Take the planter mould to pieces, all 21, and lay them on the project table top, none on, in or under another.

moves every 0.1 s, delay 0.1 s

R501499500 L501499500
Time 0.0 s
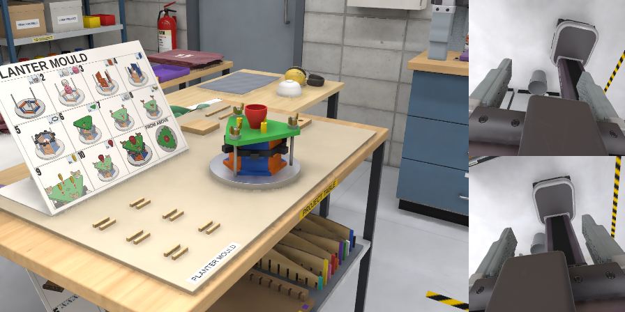C522 R616539523500600500562500578094e667434520 L588540455501600500562500579094e628427448

B502502500
B507508501
B513517503
B520525505
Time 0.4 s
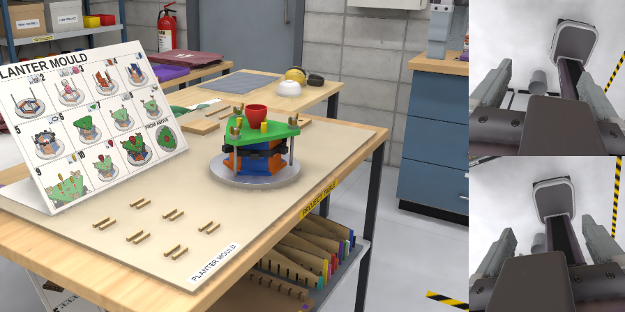C522 R614538522500600500562500578094e665434520 L586540455500600500561500579094e627427448

B526533506
B532539507
B537545508
B540549509
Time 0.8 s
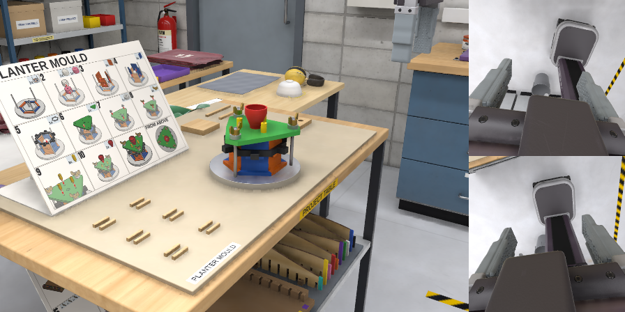C522 R594538516500600500561500579094e649434516 L568540448501600500560500580094e611427443

B542553510
B543555510
B544555510
B544554510
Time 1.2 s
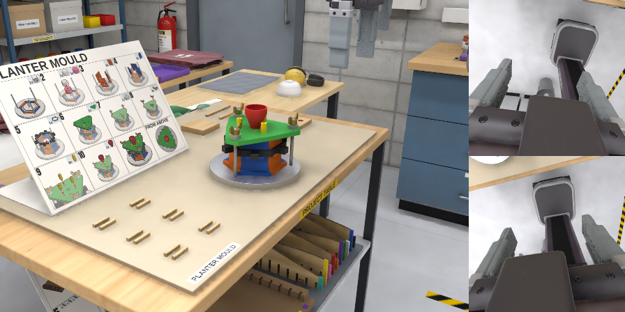C522 R565538507500600500558500581094e621434508 L541540438501600500558500582094e585427434

B541551509
B538547508
B534542508
R505499501 L505498501 B530536507
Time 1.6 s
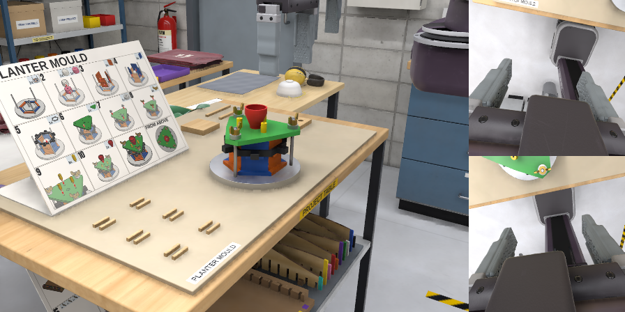C522 R538539498500600500556500583094e593434500 L515540428501600500555499583094e559427425

R504499501 B524529505
B517522504
B510513503
hold
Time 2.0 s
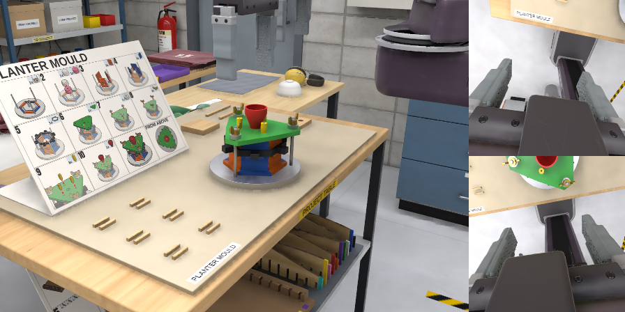C522 R523539492501600500555499583094e577433495 L502540422501600500554499584094e545427420

hold
hold
hold
hold
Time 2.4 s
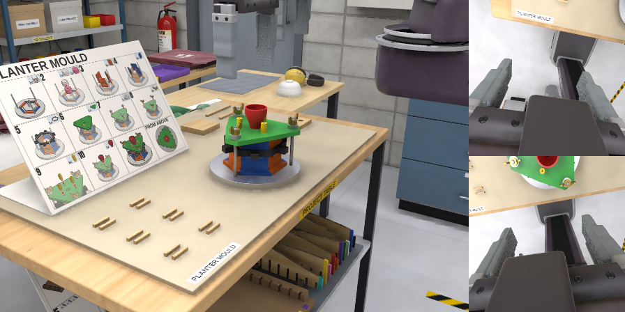C522 R524538492500600500555500583094e575433494 L503540422501600500554500584094e543427419

R503506505 L499505511
R509513513 L502509525
R514519521 L505513538500500501500
R517522526 L507516546
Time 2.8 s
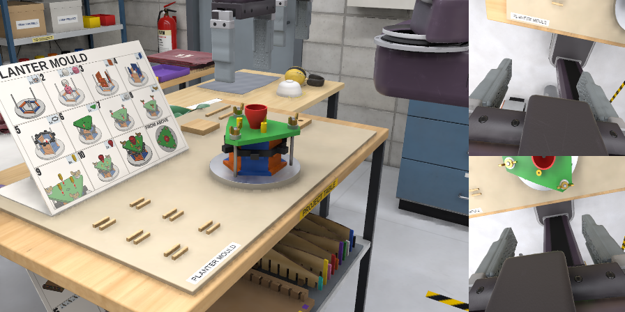C522 R525542495500600500555500584094e574434495 L502543428501600499554500584094e541428421

R519524527 L507518549
R518525526500500500460 L506519549501500500477
R517524526501500500460 L505518548
R517524526501500500460 L506518548502501500500
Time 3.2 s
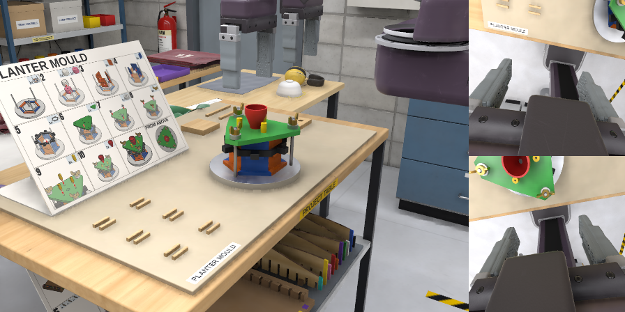C522 R533553506500600499555500584071e572437501 L504550448500600498554501584079e535432431

R518524526501500500477 L506519548
R518525526 L507519549
R519525526 L507518549
R518524525 L506518549
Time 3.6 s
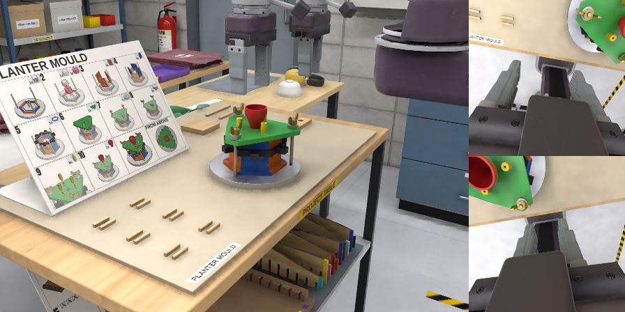C522 R540564517501600500555500584032e568441508 L506559468500600499554501584071e530439445

R516522524 L506518548
R514520521 L506518548
R510512513 L506518548
L506518547
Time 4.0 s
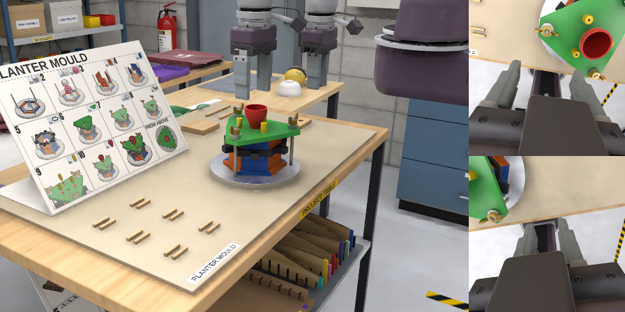C522 R546573527501600500555500583032e565448517 L508566488500600499554501584071e529447459

L505517544
L504515539
R500499499500500500500 L503509524
R500500499 L502503509
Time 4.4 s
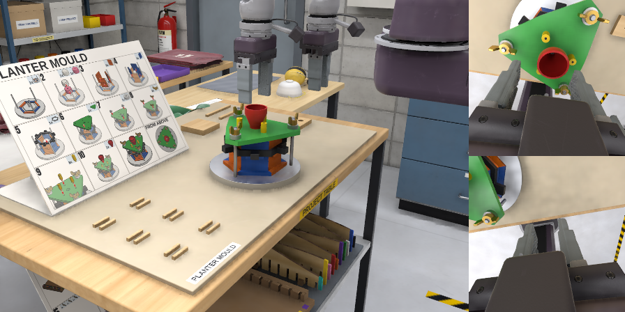C522 R547573527500600500555500584032e565448518 L510573505500600499554501584071e529458471

hold
R501499498
hold
hold
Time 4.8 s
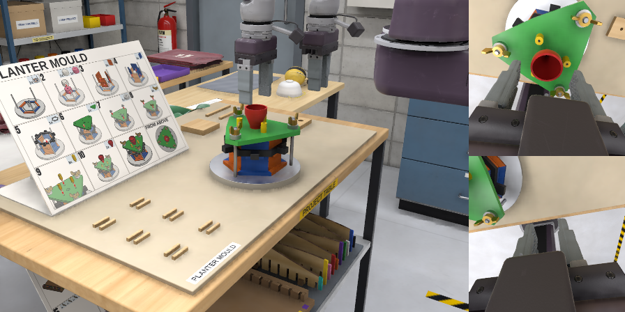C522 R546573527500600500555500583032e565449518 L510574506500600500555500584071e530459473

L501499499
R501499499
L501498498
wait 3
L501511499
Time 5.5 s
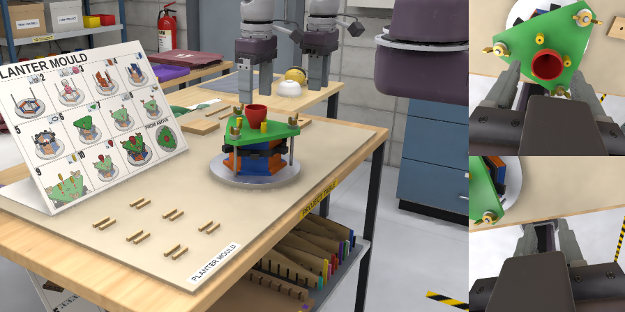C522 R547573527500600500555500583032e565448518 L510573506500600500555500584071e530458472

L501521499
L501522499
L500516500
L501510499
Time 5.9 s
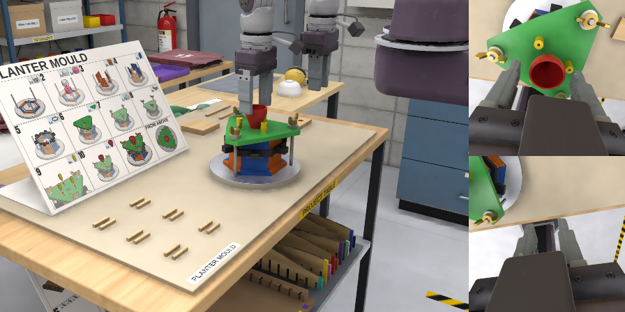C522 R547573527500600500555500583032e565448518 L510580506500600500555500584071e528463475

L501504499
L501501499
hold
L500499499500500500460
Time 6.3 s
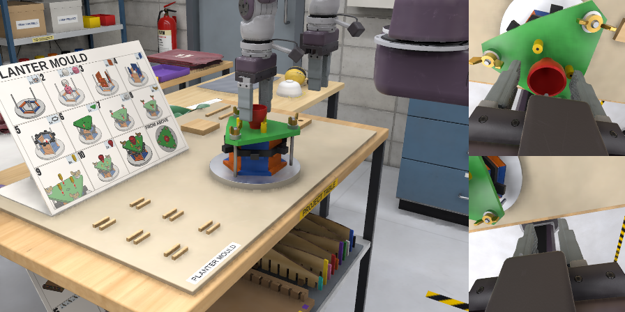C522 R547573527500600500555500583032e565448518 L510583506500600500555500584071e528466476

L500499499500500500460
L501499499500500500460
L501500499500500500490
R498499498 L501492499500500500490
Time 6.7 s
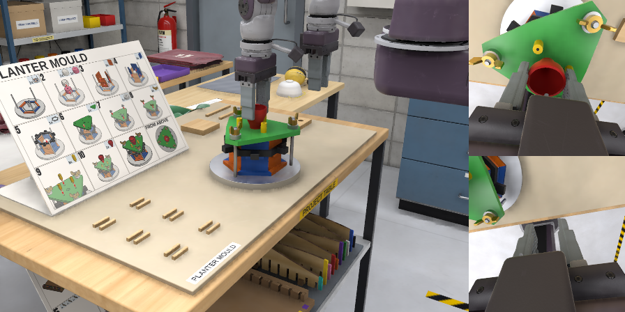C522 R547573527500600500555500583032e565448518 L510583506500600500555500584049e528466476

R492500496 L500479498501500500490
R485501493 L496471488
R480501491 L488470472
R477501490 L481477459
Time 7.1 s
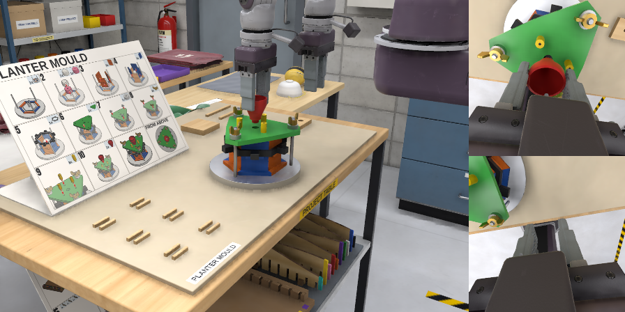C522 R543573526501600500555500583032e563449517 L510576505500600501555500584049e529460472

R477502490 L478485451
R476502490 L477494449
R476502491 L478503450
R477502491 L480516456
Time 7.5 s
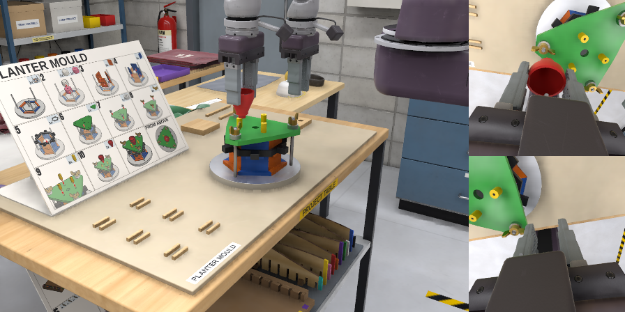C522 R533575523501600500555499583032e559452514 L501570487500600501555499584049e524452460

R477502491 L484532463
R477502491 L488544473
R477502492500499501500 L492551480499500501500
R478502492 L494551484
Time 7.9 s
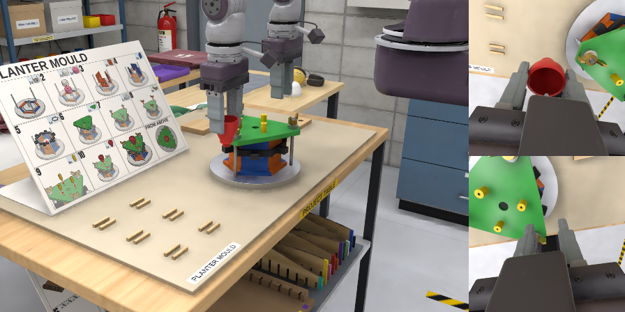C522 R523576519501600500555499583032e554456511 L494581471501600501555499584049e513459455

R480502492 L496548486
R486501493 L498536490
R493500497 L500518495
L501504498
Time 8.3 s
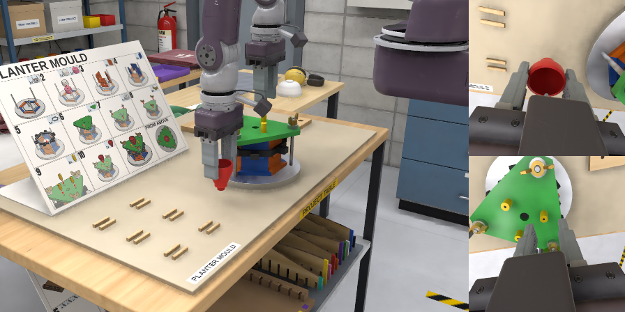C522 R514577516501600500554499584032e550459508 L491601466501600500555500584049e505476456

hold
hold
hold
R501499500
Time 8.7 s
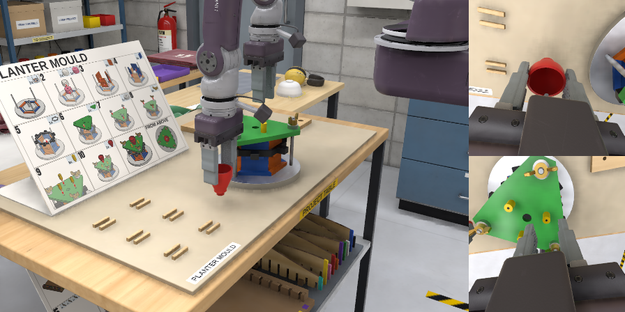C522 R514577516500600500554500584032e550460508 L491602466500600500555500584049e504477456

L501499501
R502499500
hold
hold
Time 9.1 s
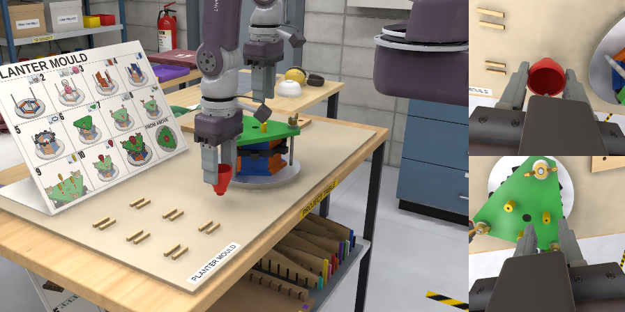C522 R514577516500600500554500584032e550460508 L491602466500600500555500584049e504477456

hold
R501514499 L501507500
R501527498 L501514500
R501529498 L501514500
R501521499 L501508500
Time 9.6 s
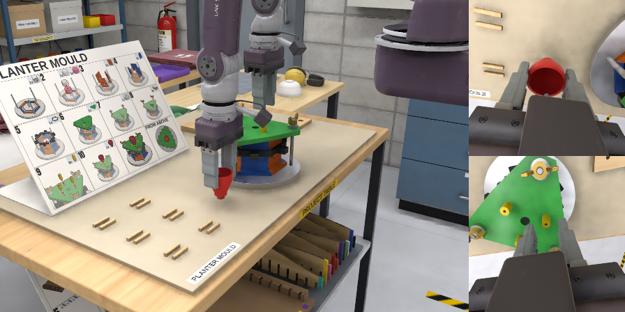C522 R514583516500600500554500584032e548464508 L491605466500600500555500584049e504480457

R502513499 L502504500
R502506499
R501502500
hold
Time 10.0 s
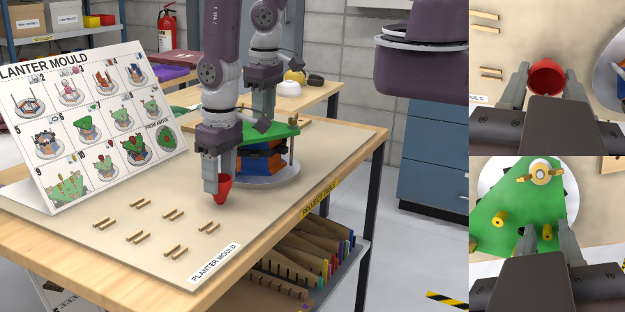C522 R514589515500600500554500584032e545469508 L491607466500600500555500584049e503482457

hold
R501499500499500500468 L502502499499500500514
hold
hold
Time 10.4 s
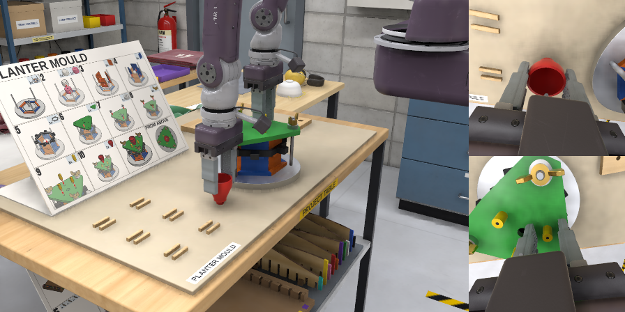C522 R514590515500600500554500584031e545469509 L491607466500600500555500584057e503482457

hold
R501497500 L501496500
R502489500 L501484500
R503480502 L502470501
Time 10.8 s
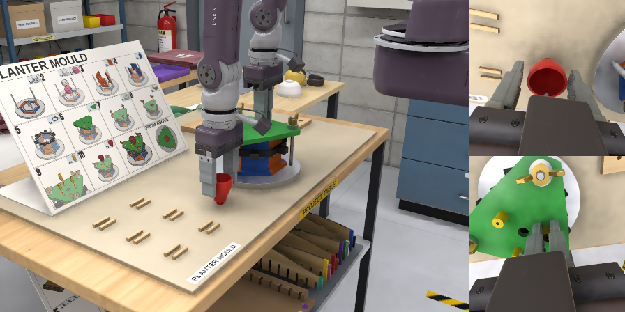C522 R514589515500600499554500584012e545469509 L491608466500600500555500584063e503482457

R508480512 L504456504
R514488523 L507448507
R517503530 L509444511500500499500
R517517531 L511448516
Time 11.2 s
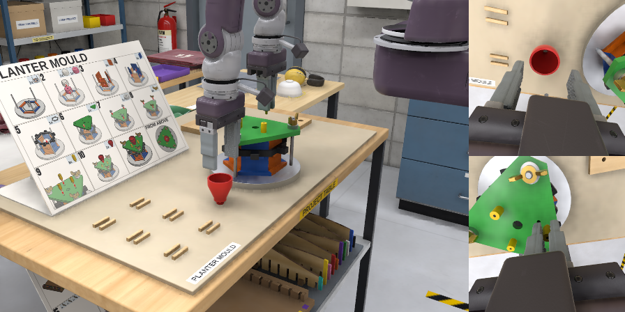C522 R517583520500600499554501584012e549463512 L492591467499600500555500584063e509467456

R515528527 L520467528
R513533523 L528488539500500499469
R512535522 L533501545
R512534522 L534505547
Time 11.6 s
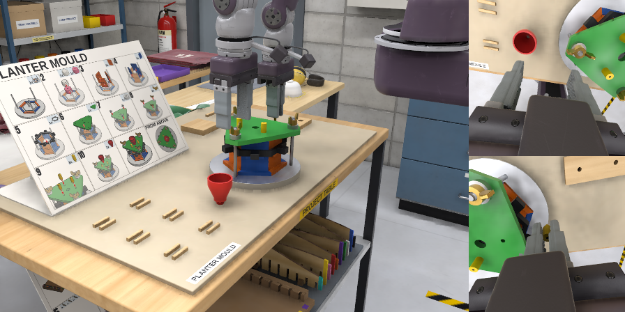C522 R523593531501600499554501584012e549471521 L500577478500600500555500584055e519456459

R512532520 L534506545
R511529517 L530505539
R507518509 L519503523
L508501508
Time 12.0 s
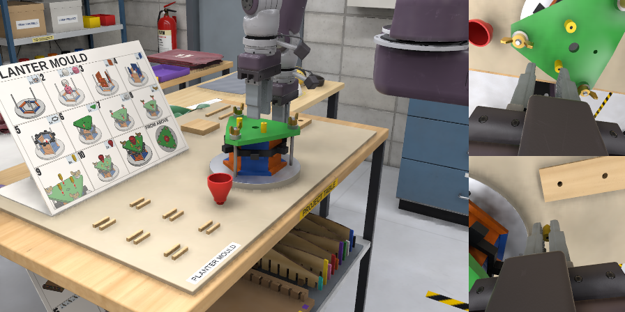C522 R528607540501600499554501584012e548483529 L513579496500600499555501584032e529459470

R500500499501500500500
R500499498
hold
R501500499 L501501500
